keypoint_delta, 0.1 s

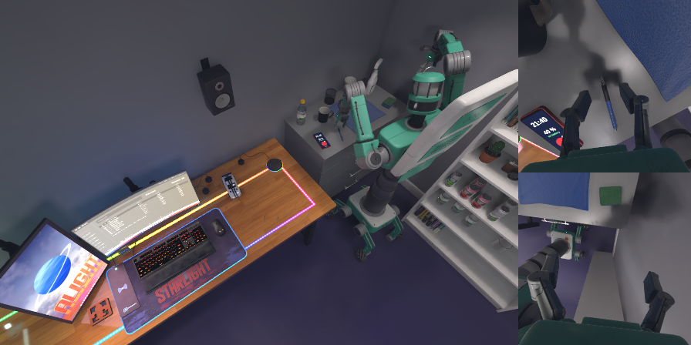R 997 1090 1494, 0 100 0, 88 0 47, 116. L 501 1434 1372, 0 100 4, 100 0 6, 47. Base. Camera 1581, -5 82 57, 100 6 0

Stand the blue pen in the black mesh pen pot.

R500500500500500500500500500 L500500501 B500500500
